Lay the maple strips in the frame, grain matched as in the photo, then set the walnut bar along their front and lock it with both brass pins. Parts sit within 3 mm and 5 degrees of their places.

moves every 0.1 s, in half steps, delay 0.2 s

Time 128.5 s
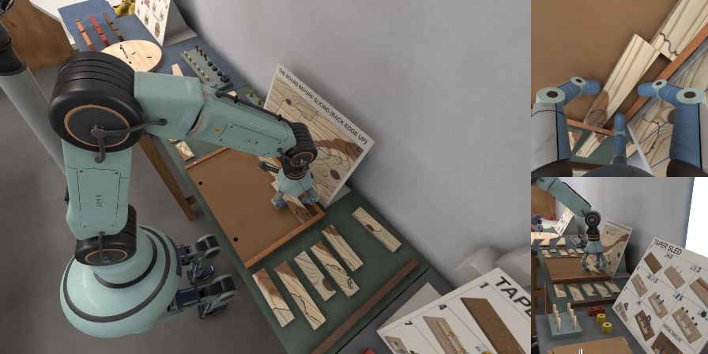C557 R520665340510599507582488556058t500462639i531519638m468519638e442557317

R524502516
R524502516
R515500510
R506498503
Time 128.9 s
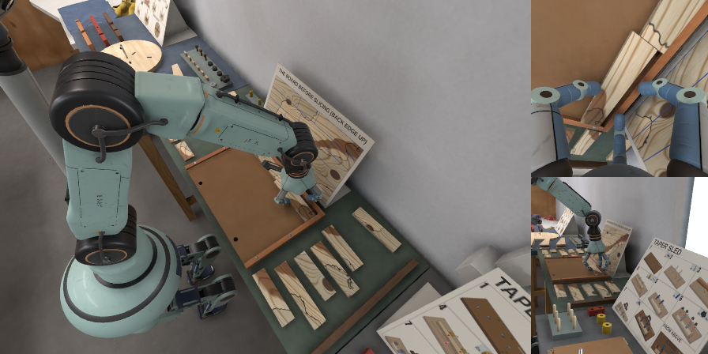C557 R524665343511599508582486556058t500463638i532519638m468519638e446559319

R497494497500500500500
R493490493
R500478483
R515470472499500501500
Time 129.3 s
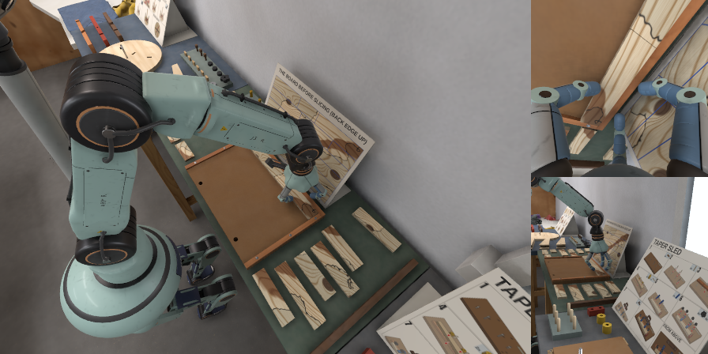C557 R525664343511599508582486556058t500463639i532519638m468519638e445559318

R537474443
R559484417498498504500
R579494406498496504500
R596500412496494504500
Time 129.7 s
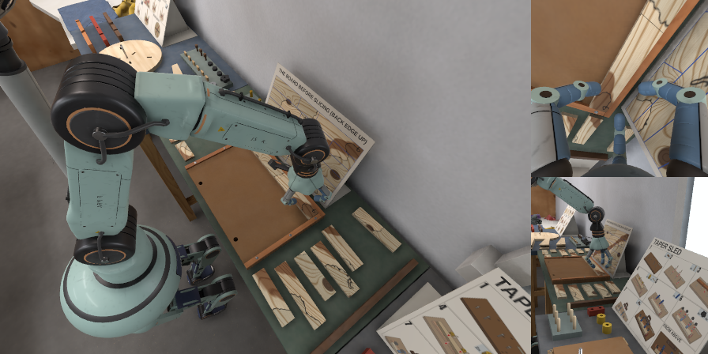C557 R532659332510599507582488556058t500463638i532519638m468519638e448560316

R612502438496494504500
R624502465496494504500
R625504489494496503500
R620508504496496501500
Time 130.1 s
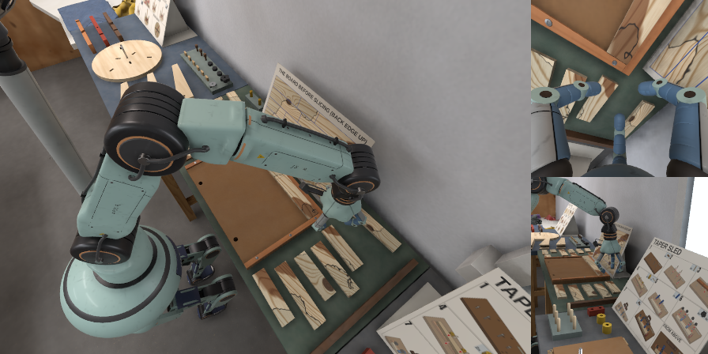C557 R552658318506600506580492560058t500463638i532519638m468519638e468573312

R603520510497498500500
R583534509
R551540507499500499500
R521540505
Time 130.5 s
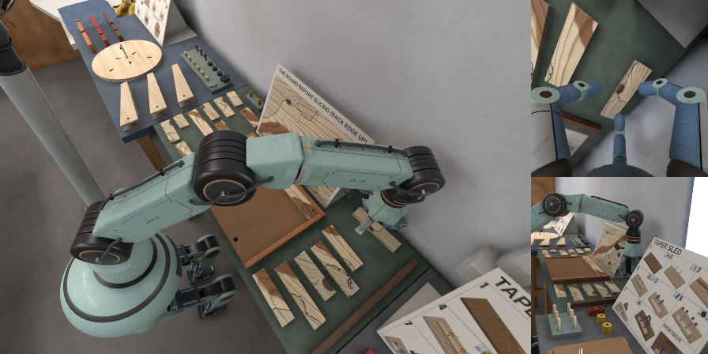C557 R577662318503600503578495562058t500463638i532519638m468519638e488598312

R506526503
hold
hold
hold
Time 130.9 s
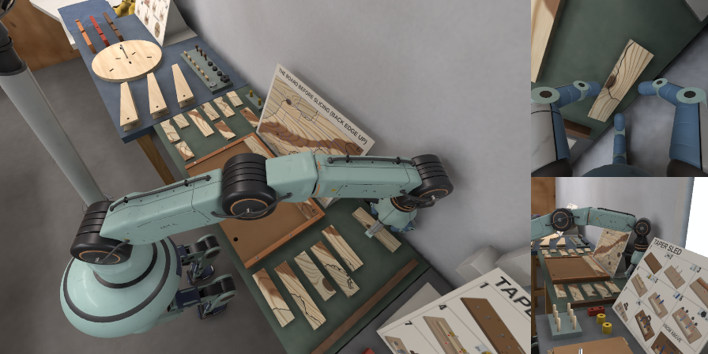C557 R580668318504600503578495562058t500463638i532519638m468519638e491604312

hold
R500504500
R500510500501498499500
R500514500
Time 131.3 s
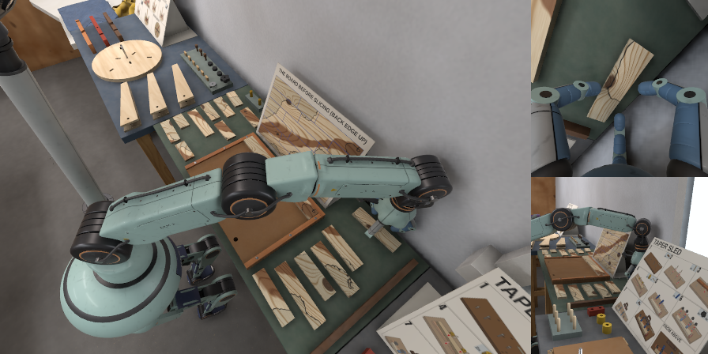C557 R580669319504600503578495562058t500463638i532519638m468519638e490603312

R501514499
R500514500
R500510500
hold
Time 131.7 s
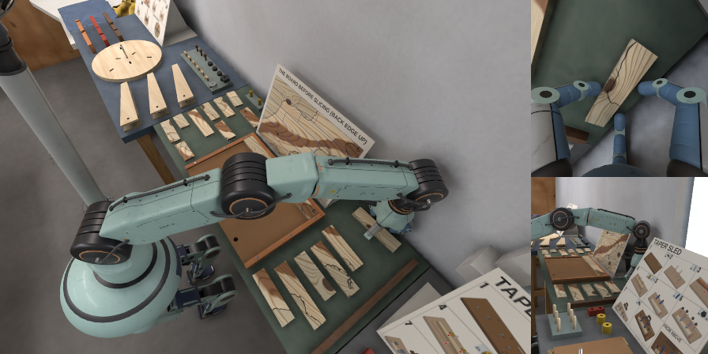C557 R580672318504600504578494563058t500463638i532519638m468519638e490603312

hold
R500506500t500508495i490494494m510494494
R500508500t500505498i497498499m503498499
R501510501i495497498m505497498
R501508501t500502500i497498500m502498500
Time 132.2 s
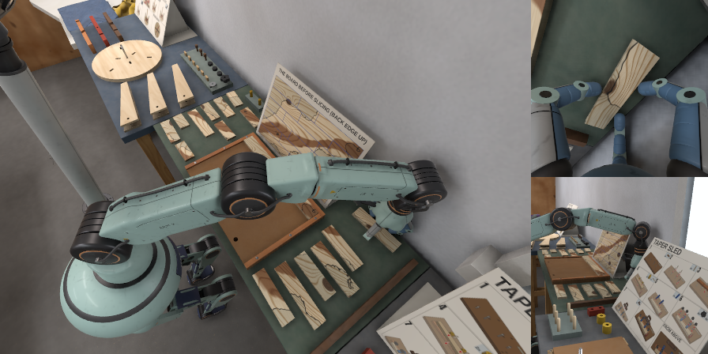C557 R580672318504600503578494563049t500467636i528517636m472516636e490603312

Ri497497499m503497499
Rt500503499i497497498m503498498
R500508500m503498498
Rt500504498i497497497m503498497
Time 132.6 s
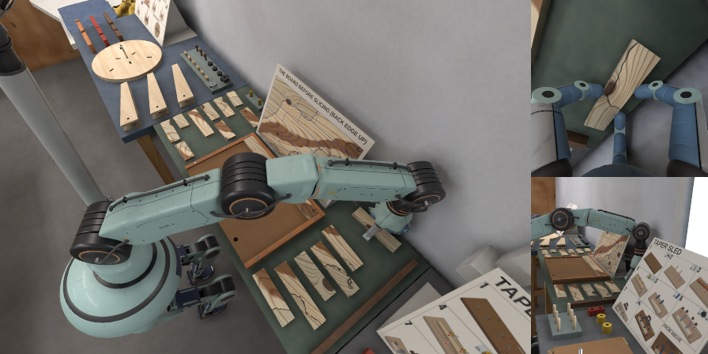C557 R580673318504600503578494563046t500467635i526516636m474516635e490603312

R501504501t500505496i496497495m504497495
R501500501t500508496i495496495m505496495
R500496500
R500490500
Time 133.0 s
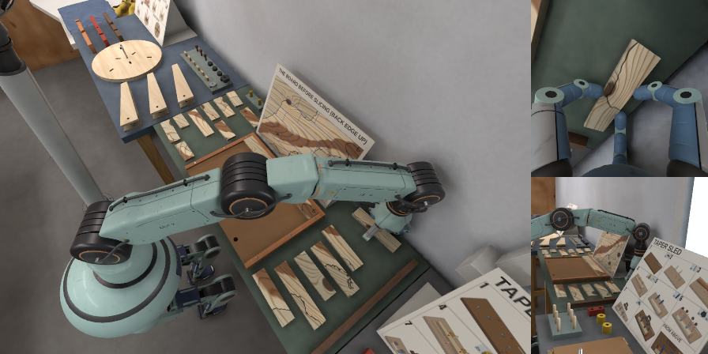C557 R580673318504600503578494563042t500468634i523515633m477515632e490603312

R500482500
R500476500
R501472499
R500476500
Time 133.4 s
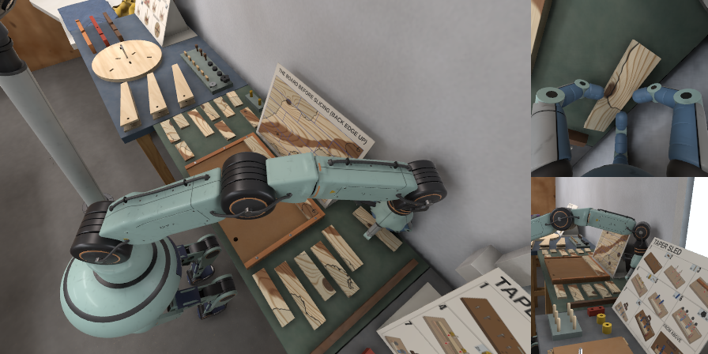C557 R580670319504600504578494563041t500469633i522516632m479516631e490603312

R500486500
hold
hold
R496488498
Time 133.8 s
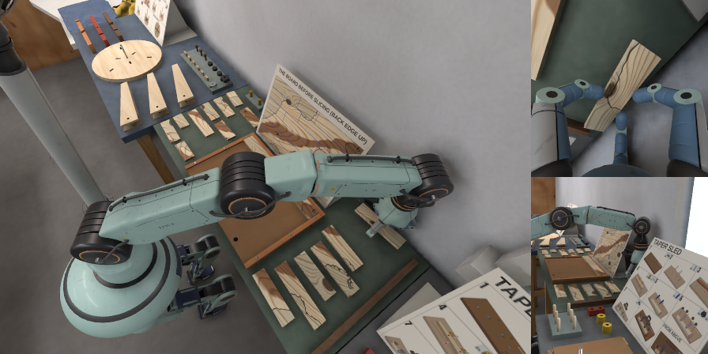C557 R580666318505600504578494563041t500469633i522516632m479516631e490603312

R486476497
R455470493500498500500
R422474488500492500500
R396482486500470500500
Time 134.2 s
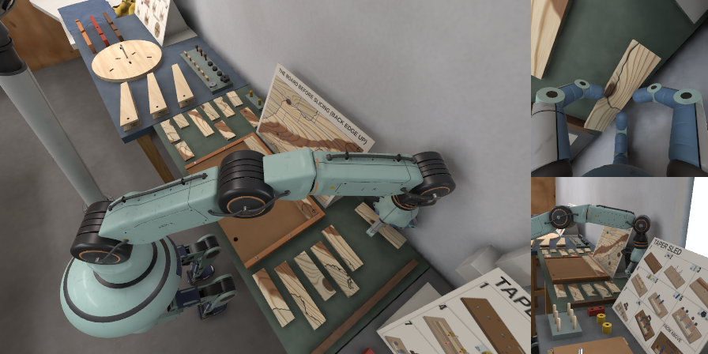C557 R578663318504600504578494563040t500469633i522516632m479516631e486595312

R381492489500446500500
R384498497500428503500
R394500504500416503500
R401500517499408501500
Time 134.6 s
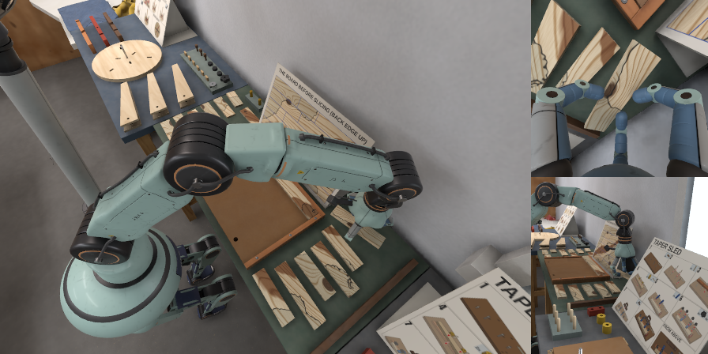C557 R555660315505600505557493582040t500469633i522516632m479516631e467572312

R403500529499406501500
R410500542499408501500
R414500549499408501500
R418500556499406501500
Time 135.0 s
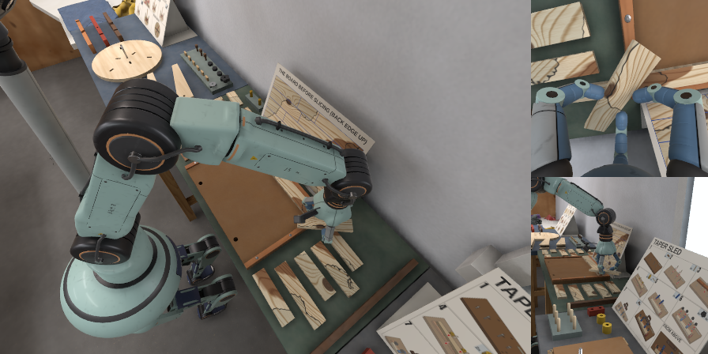C557 R534660320501600505494495600040t500469633i522516632m479516631e452561314

R425500560499406501500
R433500563500410503500
R438500565500410503500
R439500566500408503500
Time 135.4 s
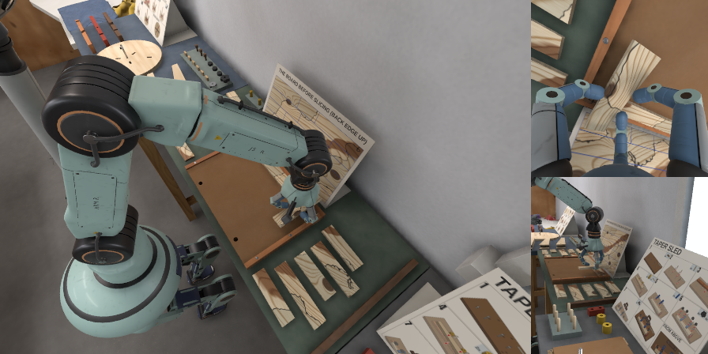C557 R516660332498600503431497572040t500469633i522516632m479516631e441556316

R439498566500408500500
R442500566501408501500
R442500566501412501500
R439500575501422501500
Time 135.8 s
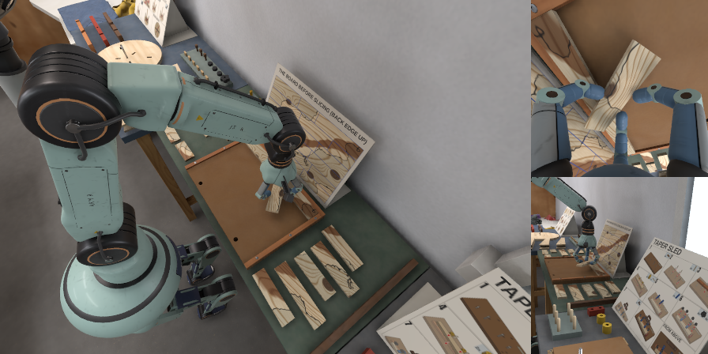C557 R503660347497600500401497512040t500469633i522516632m479516631e435554318

R434500582501436501500
R433504583501450501500
R437510579501462501500
R453518558501478501500
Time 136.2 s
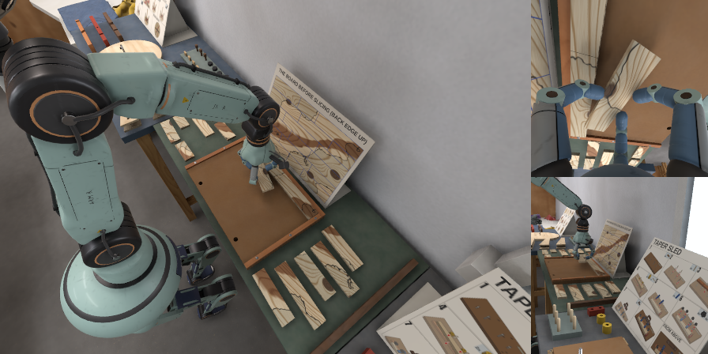C557 R489660363497600498409496458040t500469633i522516632m479516631e432554319

R474524536
R488522517
R497514506
R500510500
